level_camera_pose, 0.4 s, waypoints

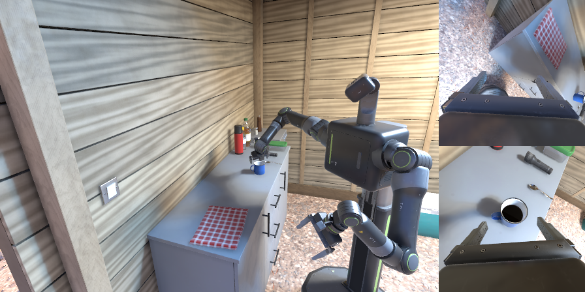R 240 695 1616, 6 73 68, 96 -21 15, 110. L 292 671 756, -49 80 34, -24 -50 83, 110. Camera 830, -2 34 94, 100 6 0
R560674654506573568596479515110 L573668439451580534476450583110

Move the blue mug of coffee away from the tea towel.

R564678673518568571597500476110 L573668439451580534476450584110
